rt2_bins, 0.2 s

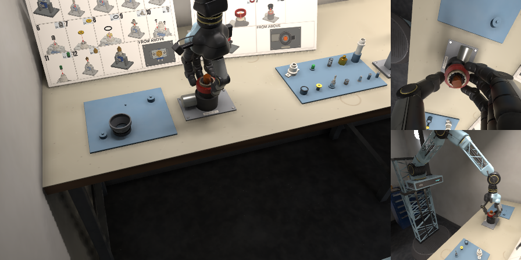R 795 145 88, 0 0 -100, 97 24 0, 52, tips 0 -37 175, 30 27 176, 0 39 179, -30 24 176. Base. Camera 87 403 693, 66 -21 -73, -30 -95 0

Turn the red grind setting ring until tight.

0 128 128 128 128 128 49 193 128 128 128 128 128 128 128 128 128 128 128 128 128 128 128
